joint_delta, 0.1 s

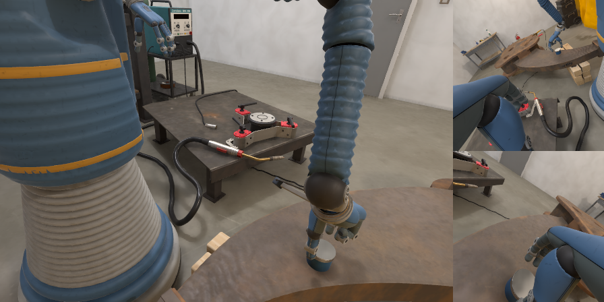R joints 93 42 -28 101 -45 60 18, 354 -716 148, 0 -1 -100, 98 -20 1, 96, tips 26 14 198, 42 136 200, 11 136 200, -19 64 106. L joints 143 30 -5 102 26 -43 -115, 589 371 527, -1 0 -100, -29 96 0, 154, tips 26 17 196, 37 -167 198, 7 -168 200, -22 -169 194. Torso joints 121. Camera -245 -802 744, 68 53 -50, 63 -77 4

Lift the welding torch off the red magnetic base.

R540495465521471498517501t500500500i500500500m500500500r500500500 L500500500500500501500500t500500500i500500500m500500500r500500500
